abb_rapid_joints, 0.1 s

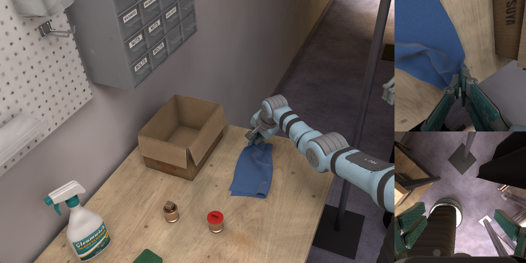R joints 70 0 45 0 -115 0, 553 -212 1054, 0 0 -100, 0 -100 0, 120. L joints 63 6 30 2 -66 -71, 656 274 959, 45 5 -89, 81 39 43, 2. Torso joints 417. Camera -279 694 1855, 75 -17 -64, -30 -95 -10
T_ROB_R: MoveAbsJ [69.7,0.0,45.2,0.0,-115.0,0.0], vmax, fine, tool0;
T_ROB_R: g_MoveTo 120.0;
T_ROB_L: MoveAbsJ [63.1,5.7,30.0,1.9,-66.2,-71.1], vmax, fine, tool0;
T_ROB_L: g_MoveTo 1.8;
Set_torso [416.8];

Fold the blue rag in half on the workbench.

T_ROB_L: MoveAbsJ [64.4,5.9,29.8,1.9,-68.9,-71.9], vmax, fine, tool0;
T_ROB_L: g_MoveTo 0.0;
